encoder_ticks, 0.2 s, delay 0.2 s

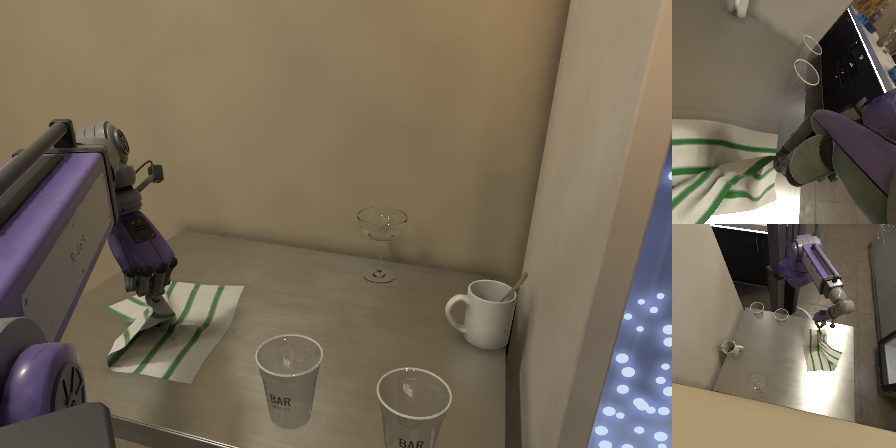R joints 17 93 24 -17 -111 134, 479 -189 120, 20 9 -98, -88 -41 -22, 0, tips 14 42 122, 17 52 120, 7 33 71, -8 29 64, -17 31 56. Torso joints 709. Camera -254 -112 526, 81 -44 -38, -47 -88 2
2242,3112,24,1851,785,3575,0,14,42,122,17,52,120,7,33,71,-8,29,64,-17,31,56,709

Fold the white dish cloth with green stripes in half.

2250,3104,20,1839,779,3576,0,21,77,101,24,20,101,7,33,70,-8,29,63,-16,31,57,709
